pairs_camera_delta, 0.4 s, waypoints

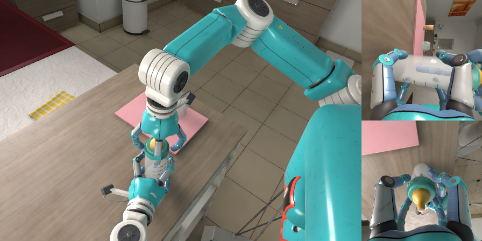R -53 61 595, -12 67 73, 0 74 -67, 61, tips 0 -37 123, 37 0 123, 0 38 123, -38 0 123. L -65 115 649, 16 -57 81, -58 -72 -39, 76, tips 0 46 123, 45 0 123, 0 -43 123, -43 0 122. Base. Camera 611, 12 -67 -73

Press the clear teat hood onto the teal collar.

R: position x=+0 y=+0 z=+0 rotation rx=+0.0 ry=-0.2 rz=-0.1 grip=+10 thumb thumb_x=+0 thumb_y=-5 thumb_z=+0 index index_x=+5 index_y=+0 index_z=+0 middle middle_x=+0 middle_y=+5 middle_z=+0 ring ring_x=-3 ring_y=+0 ring_z=+0 | L: position x=+0 y=+0 z=-1 rotation rx=+0.3 ry=+0.1 rz=-0.1 grip=-14 thumb thumb_x=+1 thumb_y=-14 thumb_z=-2 index index_x=-34 index_y=-10 index_z=-10 middle middle_x=+10 middle_y=+34 middle_z=-10 ring ring_x=+23 ring_y=-10 ring_z=-6 | base forward=-1 left=+0 turn_left=+0.0
